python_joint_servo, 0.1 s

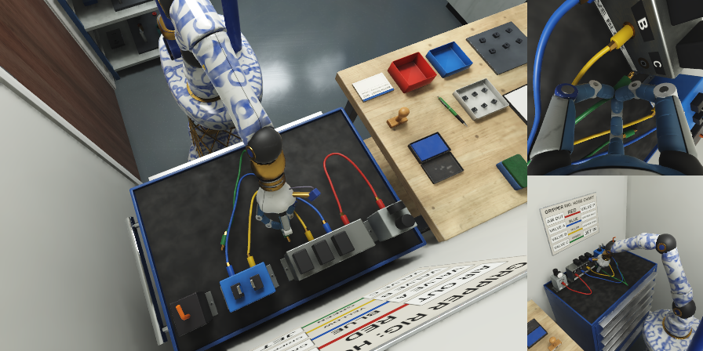R joints 11 24 17 96 -21 31 81, 656 9 48, 52 -4 -85, 37 -89 27, 4, tips 0 -10 133, 8 4 128, -7 8 134. Torso joints 489. Base. Camera 767 -82 786, -33 13 -94, 40 92 -1
arm.servo_j([0.194, 0.411, 0.301, 1.676, -0.359, 0.546, 1.412])
arm.gripper.move(0.004)
arm.move_thumb(0.000, -0.010, 0.133)
arm.move_index(0.008, 0.004, 0.128)
arm.move_middle(-0.007, 0.008, 0.134)
torso.move(0.489)
base.move(0.000, 0.000, 0.000)

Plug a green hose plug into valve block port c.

arm.servo_j([0.188, 0.431, 0.297, 1.647, -0.363, 0.549, 1.410])
arm.gripper.move(0.000)
arm.move_thumb(0.000, -0.004, 0.129)
arm.move_index(0.008, 0.005, 0.129)
arm.move_middle(0.001, 0.000, 0.127)
